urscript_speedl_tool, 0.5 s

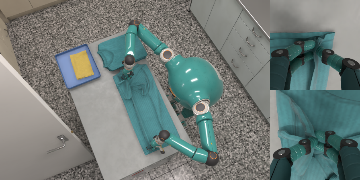R -76 1740 866, -11 99 -8, 82 14 55, 0, tips 0 -3 142, 12 7 146, -12 5 144. L 98 1758 338, -29 95 -13, -87 -32 -37, 0, tips 0 9 143, 12 -7 145, -12 -8 145. Base. Camera 1794, -1 92 40, 100 1 0

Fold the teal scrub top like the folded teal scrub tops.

speedl(in_tool([-0.005, 0.032, 0.027, 0.05, -0.01, -0.11]), a=5) # right
rq_move(255) # right
set_thumb([0.000, 0.000, 0.000]) # right
set_index([0.000, 0.000, 0.000]) # right
set_middle([0.000, 0.000, 0.000]) # right
speedl(in_tool([0.002, -0.020, 0.011, -0.10, -0.01, -0.01]), a=5) # left
rq_move(255) # left
set_thumb([0.000, 0.000, 0.000]) # left
set_index([0.000, 0.000, 0.000]) # left
set_middle([0.000, 0.000, 0.000]) # left
set_base([0.000, 0.000, 0.000])
